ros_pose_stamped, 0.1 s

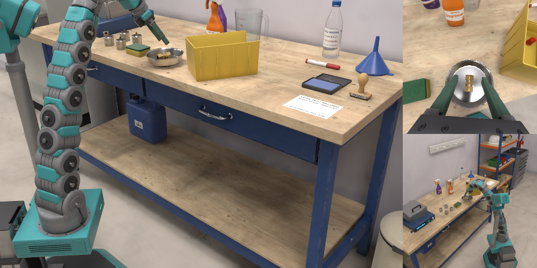R 417 421 751, 48 25 -84, 45 -89 0, 56. Camera 527 -1165 1194, 1 88 -48, 100 -3 -3
pose: {position: {x: 0.4165, y: 0.4211, z: 0.7510}, orientation: {x: -0.933, y: -0.222, z: -0.274, w: 0.067}}
gripper: {position: 0.0560}

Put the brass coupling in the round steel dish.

pose: {position: {x: 0.4170, y: 0.4214, z: 0.7517}, orientation: {x: -0.933, y: -0.222, z: -0.276, w: 0.067}}
